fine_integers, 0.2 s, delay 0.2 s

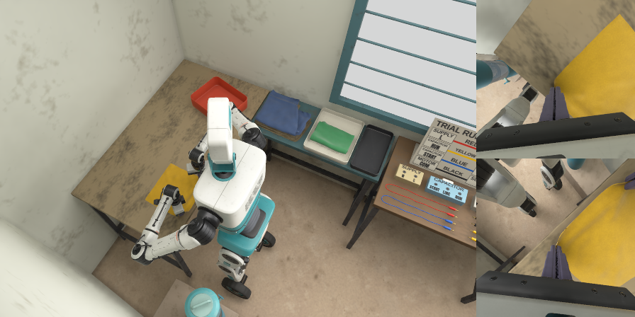R 312 -120 829, 1 0 -100, 80 60 1, 2. L 317 102 829, 0 0 -100, 77 -63 0, 2. Base. Camera -357 589 2596, 27 -45 -85, -89 -46 -4
31221,-11995,82893,14044,28061,104,223,31728,10222,82907,28344,13434,14,192,0,0,0

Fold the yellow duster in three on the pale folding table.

32494,-12162,85107,17002,26441,27,0,33014,10270,85188,26765,16446,6,0,0,-1,0
